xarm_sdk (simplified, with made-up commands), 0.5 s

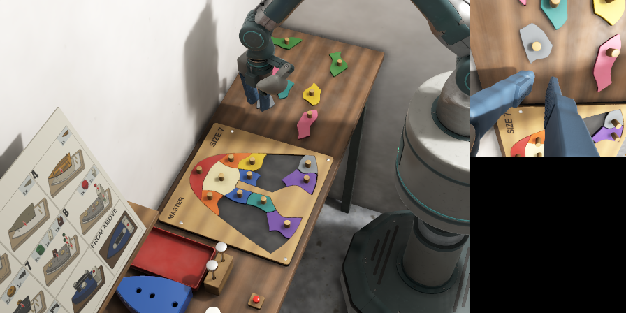R 535 84 57, -5 2 -100, -96 28 6, 22. Camera 76 1197 1336, 28 -56 -78, -92 -39 -5
arm.set_servo_cartesian([534.6, 84.3, 56.6, 176.8, 0.0, -106.1])
arm.set_gripper_position(208)

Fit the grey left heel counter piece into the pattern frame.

arm.set_servo_cartesian([543.3, 36.4, 53.7, 176.9, -0.2, -119.7])
